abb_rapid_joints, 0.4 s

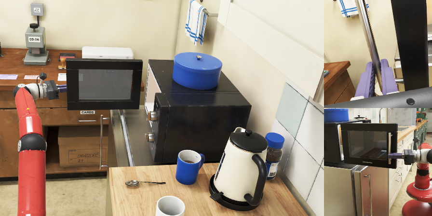R joints -43 42 23 46 -105 90 -94, 625 380 954, 86 -51 1, -51 -86 0, 12. Torso joints 195. Camera -430 -747 1698, 76 44 -47, 55 -83 10
MoveAbsJ [-43.1,41.5,23.2,46.2,-105.4,90.0,-94.2], vmax, fine, tool0;
g_MoveTo 11.7;
Set_torso [194.9];

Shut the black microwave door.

MoveAbsJ [-34.7,24.4,27.5,75.6,-100.6,92.9,-82.3], vmax, fine, tool0;
g_MoveTo 0.0;
